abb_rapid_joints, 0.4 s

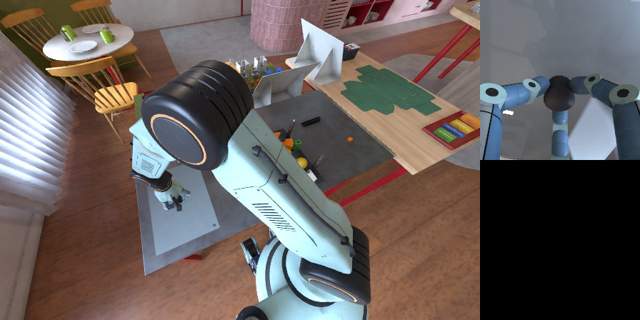R joints -43 35 104 -11 34 -25, 342 339 835, 0 0 -100, 25 97 0, 25, tips 0 -21 145, 17 10 145, -18 10 145. Torso joints 255. Base. Camera 38 184 1489, 49 -21 -85, -38 -92 0
MoveAbsJ [-42.5,35.3,104.2,-10.8,34.3,-24.5], vmax, fine, tool0;
g_MoveTo 24.7;
Set_thumb [0.0,-21.0,145.1];
Set_index [17.1,9.8,144.8];
Set_middle [-17.6,10.2,145.2];
Set_torso [255.0];
Set_base [0.0,0.0,0.0];

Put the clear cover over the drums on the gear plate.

MoveAbsJ [-43.0,30.9,104.0,-9.8,38.9,-25.4], vmax, fine, tool0;
g_MoveTo 9.4;
Set_thumb [0.0,4.0,131.1];
Set_index [-11.9,-7.2,123.8];
Set_middle [12.4,-7.8,123.3];
Set_base [0.1,-0.3,0.0];
